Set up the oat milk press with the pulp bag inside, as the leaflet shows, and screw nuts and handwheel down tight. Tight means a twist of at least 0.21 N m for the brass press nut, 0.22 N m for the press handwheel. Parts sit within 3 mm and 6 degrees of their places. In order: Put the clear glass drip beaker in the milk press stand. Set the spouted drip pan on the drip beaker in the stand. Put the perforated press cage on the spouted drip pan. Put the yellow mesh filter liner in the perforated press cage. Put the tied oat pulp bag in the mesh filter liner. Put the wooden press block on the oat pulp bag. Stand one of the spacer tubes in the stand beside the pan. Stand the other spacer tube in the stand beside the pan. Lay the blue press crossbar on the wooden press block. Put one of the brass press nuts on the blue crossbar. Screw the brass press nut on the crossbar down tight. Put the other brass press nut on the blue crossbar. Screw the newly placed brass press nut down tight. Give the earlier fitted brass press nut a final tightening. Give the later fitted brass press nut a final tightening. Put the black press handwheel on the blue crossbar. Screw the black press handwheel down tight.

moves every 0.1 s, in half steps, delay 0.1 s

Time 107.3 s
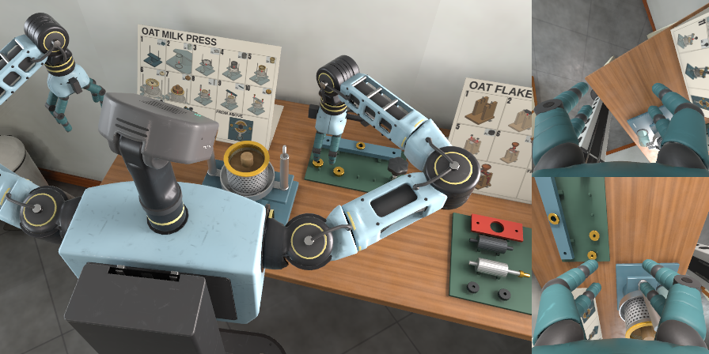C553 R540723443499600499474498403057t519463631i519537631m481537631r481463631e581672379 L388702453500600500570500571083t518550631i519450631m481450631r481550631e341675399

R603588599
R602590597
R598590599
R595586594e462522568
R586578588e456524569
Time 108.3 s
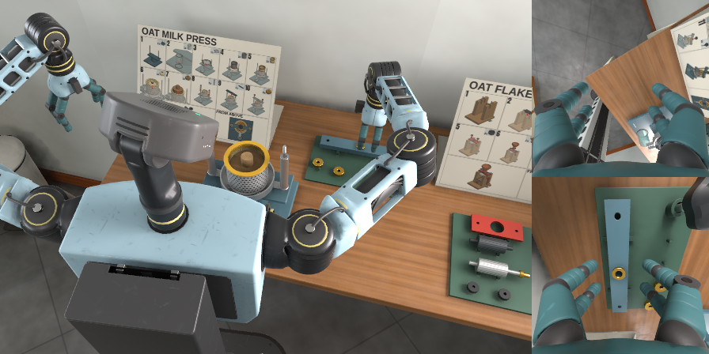C553 R570750474499600499474499403057t519463631i519537631m481537631r481463631e570681398 L388702453500600500570500571083t518550631i519450631m481450631r481550631e341675399

R502500499
hold
hold
R501512497
R499526498
R499546498
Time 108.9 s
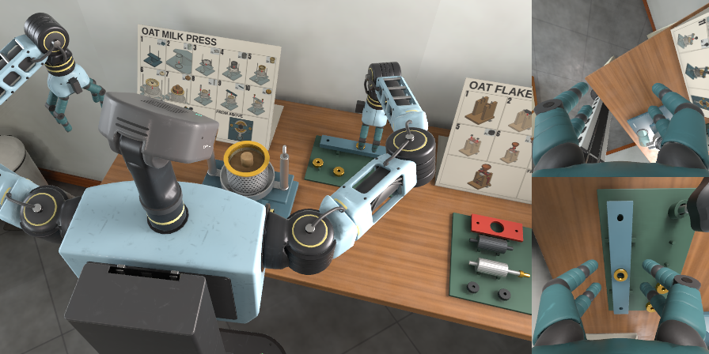C553 R570751474500600500474500403057t519463631i519537631m481537631r481463631e570682398 L388702452500600500570500571083t518550631i519450631m481450631r481550631e341675399

R499556498
R501556497
R501544497
R501526497
R498512497
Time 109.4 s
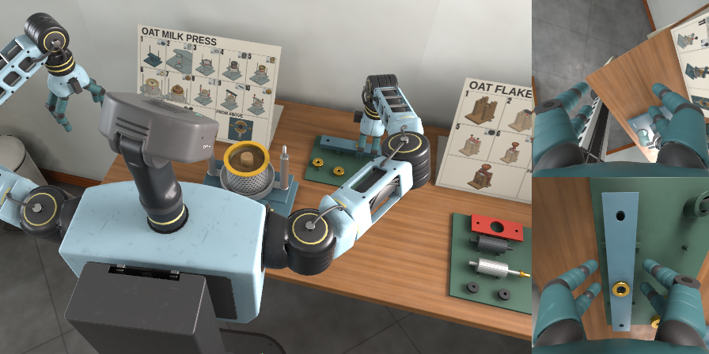C553 R570761474500600500475499403057t519463631i519537631m481537631r481463631e569686400 L388702453500600500570500571083t518550631i519450631m481450631r481550631e341675399

hold
hold
R501500497
hold
Rt500512500i500488500m500488500r500512500
hold
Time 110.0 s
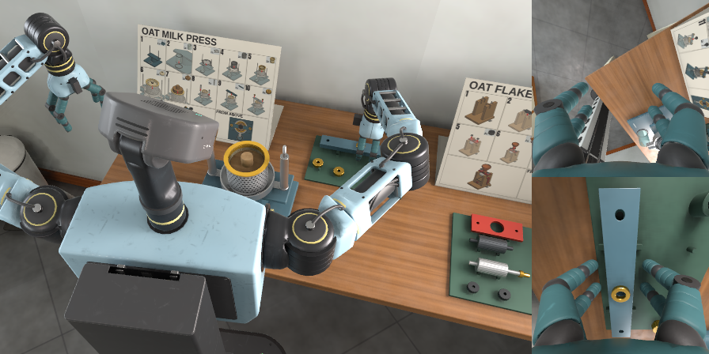C553 R570762474500600500474500403053t519465631i519535631m481535631r481465631e569686400 L388702453500600500570500571083t518550631i519450631m481450631r481550631e341675399

Rt500512500i500488500m500488500r500512500
Rt500508500i500492500m500492500r500508500
Rt500505499i500493499m500493498r500507498
Rt500509497i500486496m500486495r500514495
Rt500514495i500478492m500477492r500522492
Rt500514495i500478492m500478492
R499490498
R499476498
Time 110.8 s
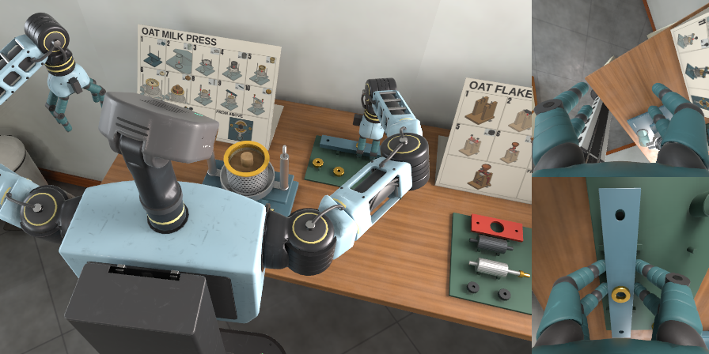C553 R570762474500600500475500403030t519477630i519524631m481524631r481477631e569686400 L388702453500600500570500571083t518550631i519450631m481450631r481550631e341675399

R490458495
R474440488
R446424477
R417414464
R394408457
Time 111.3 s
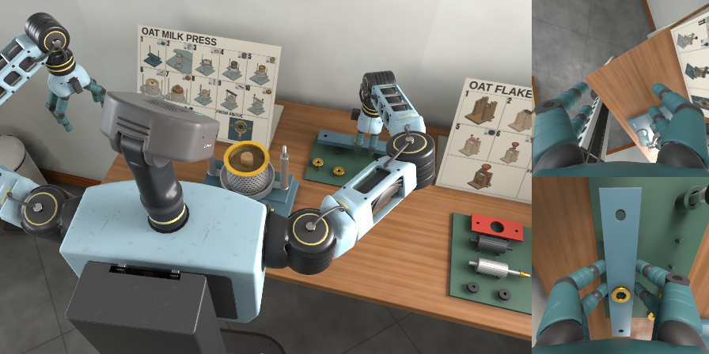C553 R565753472500600500474500403030t519477630i519524631m481524631r481477631e572681396 L389702453500600500570500571083t518550631i519450631m481450631r481550631e341675399

R381406451
R375404449
R375406449e495456496
R374408448e487456506
R374410448e481456511
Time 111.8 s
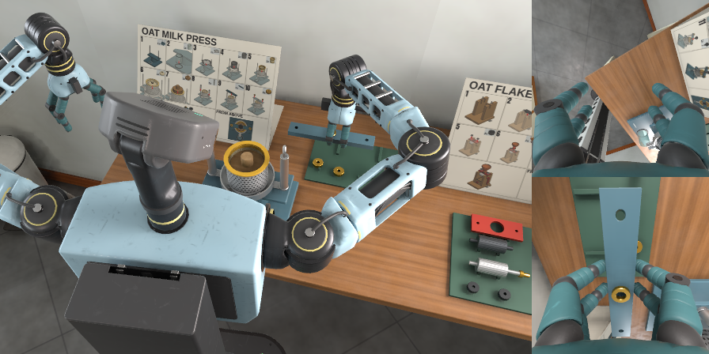C553 R541734463501600501474501403030t519477630i519524631m481524631r481477631e573672393 L388702453500600500570500571083t518550631i519450631m481450631r481550631e341675399

R372410447e474458518
R372408447e467456523
R373410446e460454527
R373408446e454450528
R378412446
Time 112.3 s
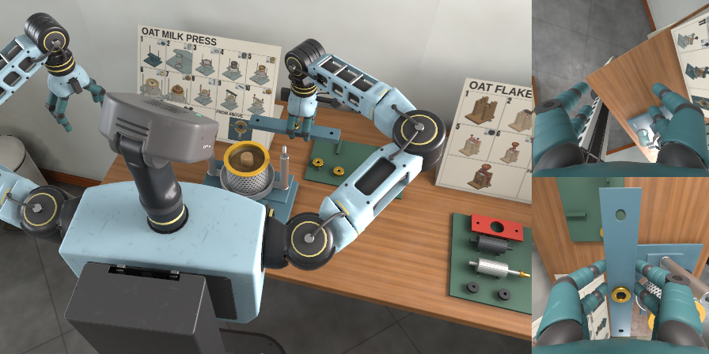C553 R516716452501600501474501403030t519477630i519524631m481524631r481477631e567663397 L388702453500600500570500571083t518550631i519450631m481450631r481550631e341675399

R385418446
R403432452
R428448462
R456466473
hold
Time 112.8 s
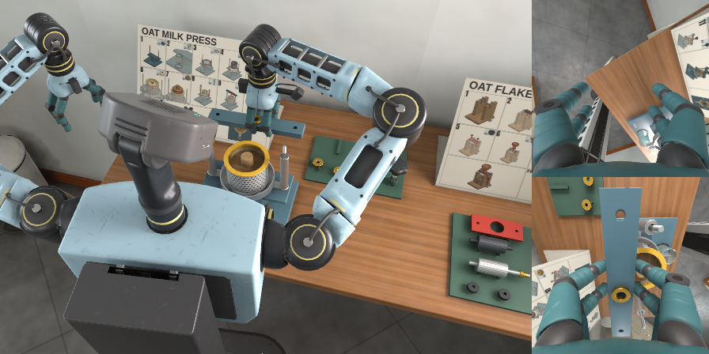C553 R495702443501600500474501403030t519477630i519524631m481524631r481477631e558655401 L388702453500600500570500571083t518550631i519450631m481450631r481550631e341675399

hold
R500496496
hold
hold
hold
R500496496
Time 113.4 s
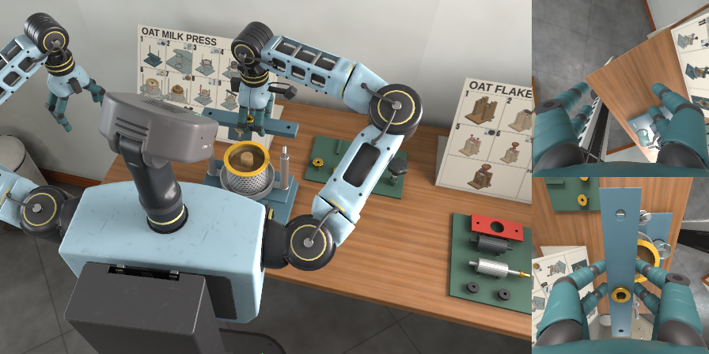C553 R493701442500600500474500403030t519477630i519524631m481524631r481477631e557655401 L388702453500600500570500571083t518550631i519450631m481450631r481550631e341675399

R499496491
R499498487499500503500
R498498485
R500498484
R500498484498500501500
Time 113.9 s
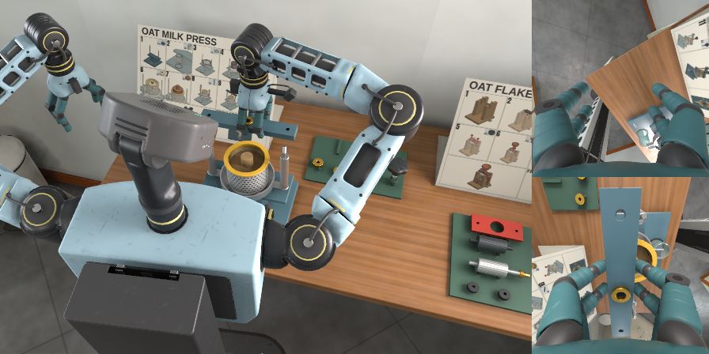C553 R493701440499600499474499403030t519477630i519524631m481524631r481477631e558655401 L388702453500600500570500571083t518550631i519450631m481450631r481550631e341675399

R499498482
R497498483497500502500
R497498483
R497498483
R499498482498500501500
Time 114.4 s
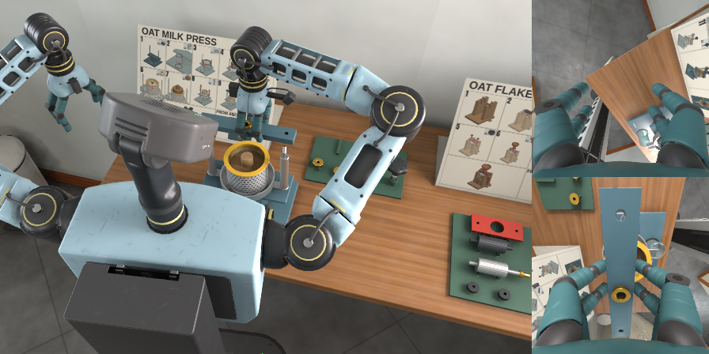C553 R492702437499600498474498403030t519477630i519524631m481524631r481477631e559655400 L388702453500600500570500571083t518550631i519450631m481450631r481550631e341675399

R499498482
R499498482497500502500
R497500483
R499502487
R498506489
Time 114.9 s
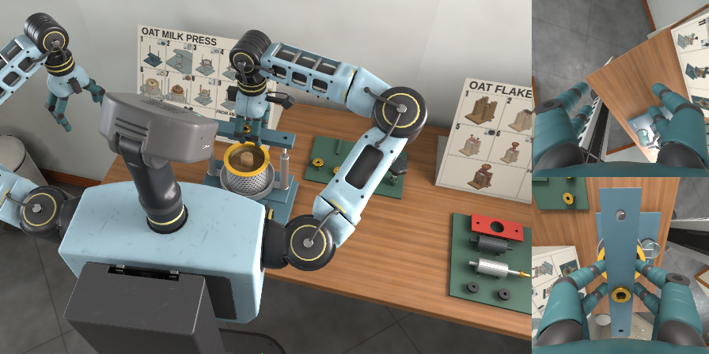C553 R491702434498600496475496403030t519477630i519524631m481524631r481477631e559655400 L388702453500600500570500571083t518550631i519450631m481450631r481550631e341675399

R500510493
R501512495
R502512496
R502510499
R502510499
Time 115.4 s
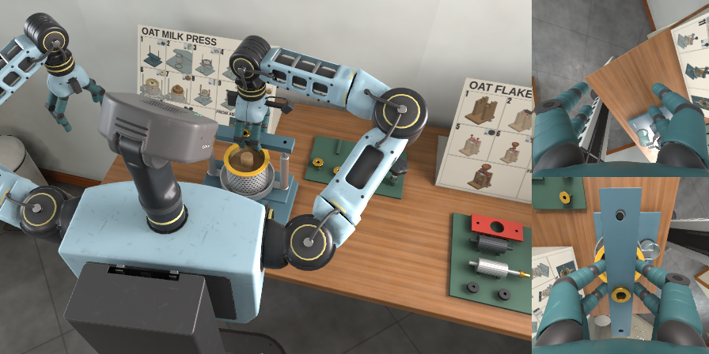C553 R491705434498600496475496403030t519477630i519524631m481524631r481477631e560656400 L388702453500600500570500571083t518550631i519450631m481450631r481550631e341675399

R502512499
R501512497
R501512497i500478491m500478492
R501512497
R502512499501500502500
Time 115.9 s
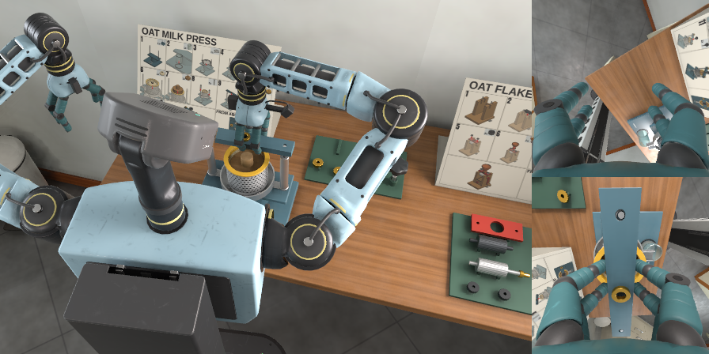C553 R491708434498600496475496403030t519477630i519524631m481524631r481477631e560657400 L388702453500600500570500571083t518550631i519450631m481450631r481550631e341675399

R502512499
R503510498
R502512496503500501500
R502512496506500499500
R500512496
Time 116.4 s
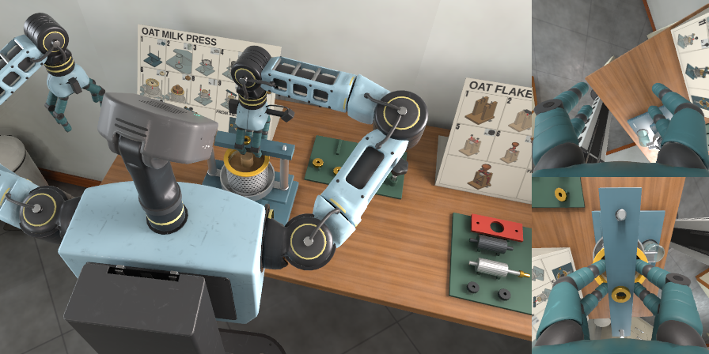C553 R491711434498600497475497403030t519477630i519524630m481524631r481477631e561658400 L388702453500600500570500571083t518550631i519450631m481450631r481550631e341675399

R500510496506500499500
Re499494498
hold
hold
hold
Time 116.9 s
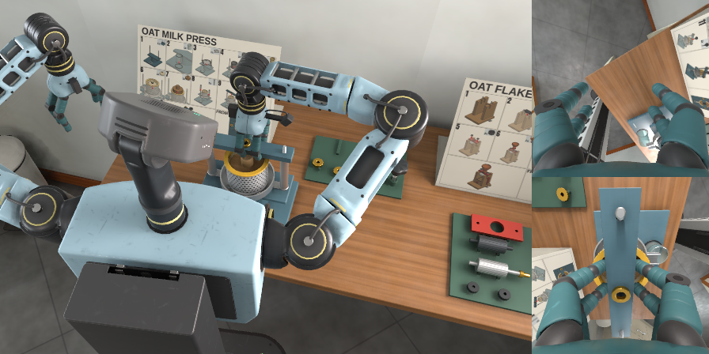C553 R491713434499600500475500403030t519477630i519524630m481524631r481477631e561658400 L388702453500600500570500571083t518550631i519450631m481450631r481550631e341675399

hold
R501500497t500506498i500489497m500489497r500511497
Rt501500500i500501500m500499500r500499500
Rt500498500i500502500m500502500r500498500
R501498497t500496500i500504500m500504500r500496500
R502486496t499492500i500508500m500508500r500492500
R503472498502498499500t500492500m500508500r500492500
R509456506502494499500m500505500r500494500
R516450518500486500500
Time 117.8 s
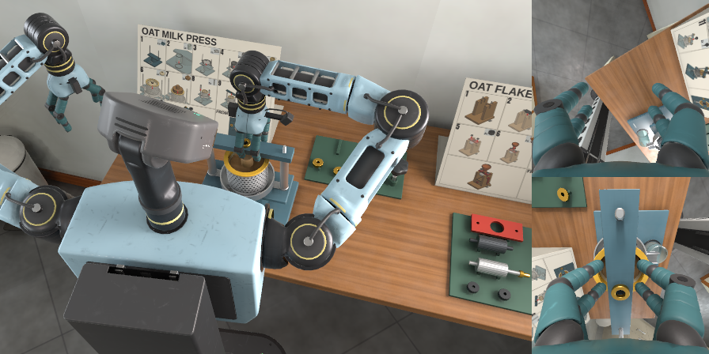C553 R491710434499600500475500403047t519468630i519532631m481532631r481469631e561657399 L388702453500600500570500571083t518550631i519450631m481450631r481550631e341675399

R535452546500474500500r500499500
R556464573500462500500t500500501
R575488588502450499500i500500501
R585516589502440499500
R587554573502430499500
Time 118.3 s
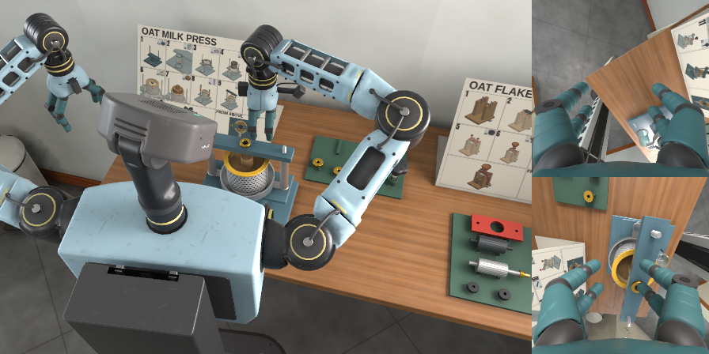C553 R500703446498600500498500400050t519467631i519533631m481533631r481467631e562659400 L388702453500600500570500571083t518550631i519450631m481450631r481550631e341675399

R585586556503424498500
R581614537503422498500e535556488
R578630525503422498500e534558486
R578638516503426498500e533556482
R575640511502430499500
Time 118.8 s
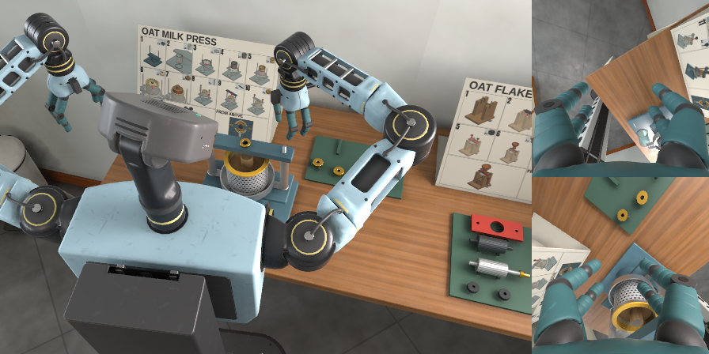C553 R517723457499600500549500413050t519467631i519533631m481533631r481467631e568670398 L388702452500600500570500571083t518550631i519450631m481450631r481550631e341675399

R571636508502440499500
R562624506502450499500
R550598505502466499500
R536570501502478499500
R521538499
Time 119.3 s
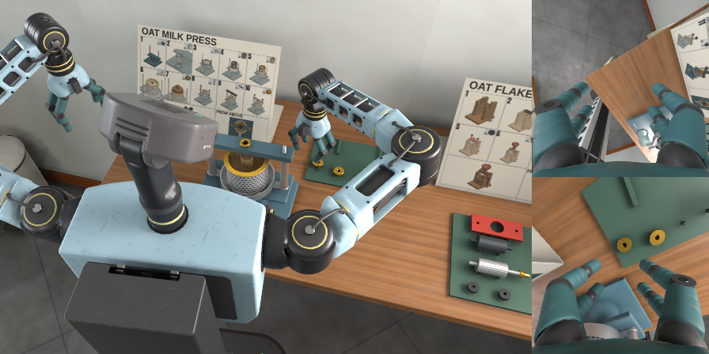C553 R530747459500600499577500437050t519467631i519533631m481533631r481467631e572680396 L388702453500600500570500571083t518550631i519450631m481450631r481550631e341675399

hold
R502504496502498499500
hold
R499500498
hold
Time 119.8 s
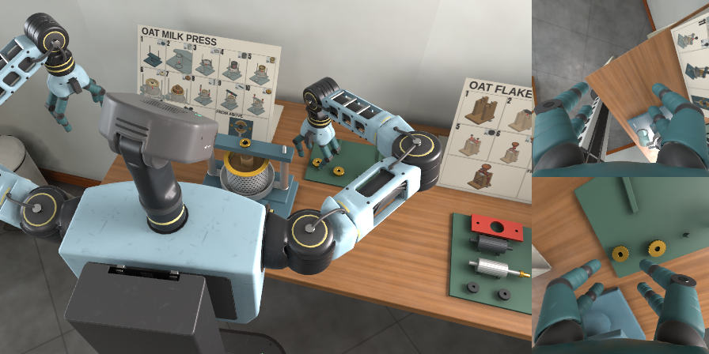C553 R532751459500600500580500439050t519467631i519533631m481533631r481467631e572681396 L388702452500600500570500571083t518550631i519450631m481450631r481550631e341675399

R499506498t500502500i500497500m500497500r500503500
R501518497t500506499i500492499m500492499r500508499
R501536497t500502500i500498500m500498500r500502500
R501554497t500505499i500492498m500493499r500507499
R501560497t499500500i500501500m500501500r500499500
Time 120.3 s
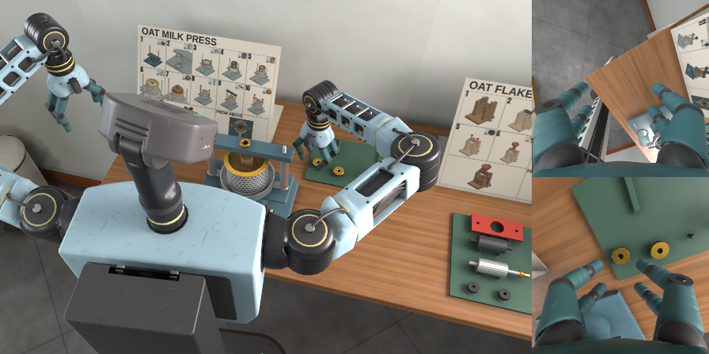C553 R531756459500600500580500439041t519471631i519528631m481528631r481472631e572683396 L388702452500600500570500571083t518550631i519450631m481450631r481550631e341675399

R501552497i500501500
R501536497r500498501
R501520497
hold
Rt501500500
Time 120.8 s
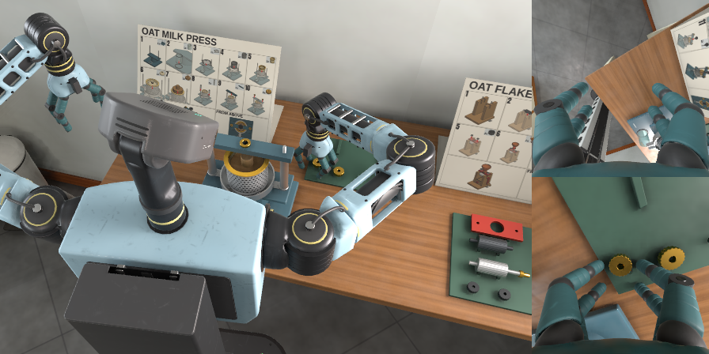C553 R532763459500600500580500439042t518471631i519529631m481529630r481471631e571686397 L388702452500600500570500571083t518550631i519450631m481450631r481550631e341675399

Rm500500501
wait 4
R500498500
hold
hold
hold
Rt500506500i500494500m500493500r500506500
Rt500512500i500488500m500487500r500512500
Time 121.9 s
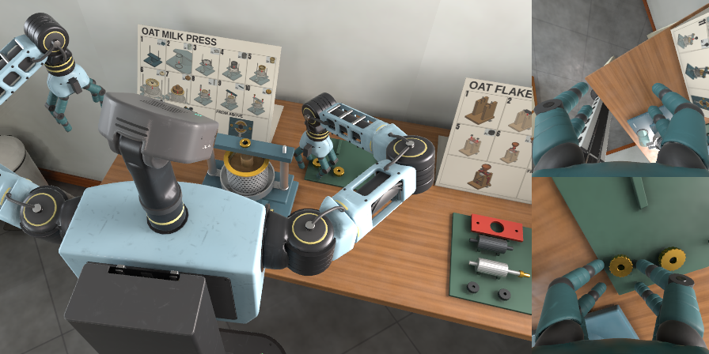C553 R532763459500600500580500439040t519472631i519528631m481528631r481472631e571686397 L388702452500600500570500571083t518550631i519450631m481450631r481550631e341675399

Rt500512500i500488500r500512500
Rt500503499i500495499m500494498r500506498
Rt500503498i500492497m500493497r500507497
hold
R501496497t500506499i500491498m500494499r500506499
